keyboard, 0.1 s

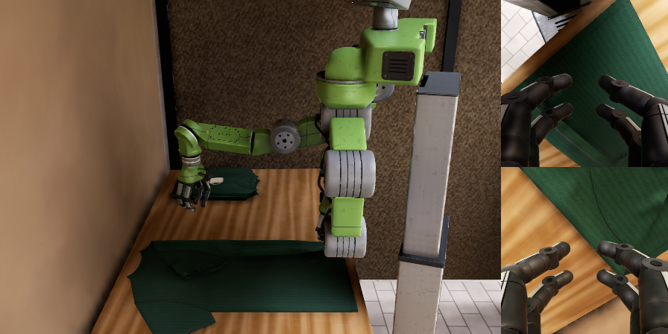R -210 769 1588, 0 100 0, -66 0 -75, 28, tips 18 -22 147, 18 22 146, -18 22 147, -18 -22 147. L 226 771 1344, 0 100 0, -66 0 -75, 27, tips 18 22 147, 18 -21 147, -18 -21 147, -18 21 147. Base. Camera 1731, -1 37 93, 100 3 0

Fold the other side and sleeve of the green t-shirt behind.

R> d3 w5 z14 middle 0 1 0 L> a4 f2 w3 z15 thumb 0 1 0 index 0 -1 0 middle 0 -1 0 ring 0 1 0
